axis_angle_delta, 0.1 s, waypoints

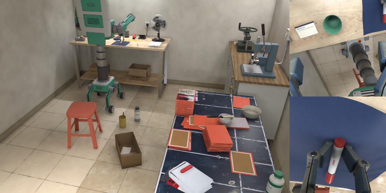R 521 -112 77, -18 0 -98, 3 -100 0, 17. L 478 152 438, 0 0 -100, 0 -100 0, 116. Base. Camera -3049 -1515 1156, 85 25 -47, 28 -96 0

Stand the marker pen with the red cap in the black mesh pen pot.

right position: 0.0 0.0 1.9; rotation: -0.73 -0.08 -0.67 0.7; gripper: 0.0
left position: 0.0 -0.1 0.0; rotation: 0.29 -0.95 0.08 0.1
